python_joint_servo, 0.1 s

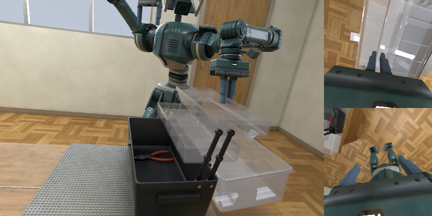R joints 132 13 -82 97 -47 100 -89, 288 12 505, 0 0 -100, 0 -100 0, 110. L joints 122 79 -123 92 -95 83 63, 446 525 265, 13 16 -98, 78 -63 0, 12. Torso joints 416. Camera 1053 739 401, -76 -58 -29, -63 77 11
right.servo_j([2.299, 0.235, -1.432, 1.694, -0.818, 1.745, -1.561])
right.gripper.move(0.110)
left.servo_j([2.134, 1.374, -2.145, 1.602, -1.655, 1.454, 1.102])
left.gripper.move(0.012)
torso.move(0.416)

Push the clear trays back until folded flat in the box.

left.servo_j([2.127, 1.357, -2.142, 1.596, -1.648, 1.450, 1.112])
